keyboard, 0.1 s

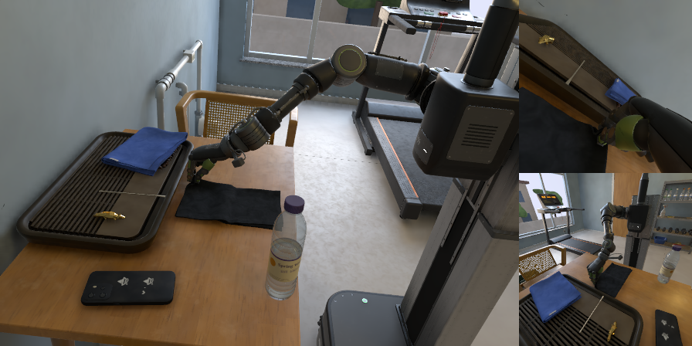R -119 586 900, -20 98 1, -95 -19 26, 0, tips 17 50 111, 25 67 113, 7 59 117, -12 48 55, -26 46 51. Camera 621, 5 52 85, 100 -9 0

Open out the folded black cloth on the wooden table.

-
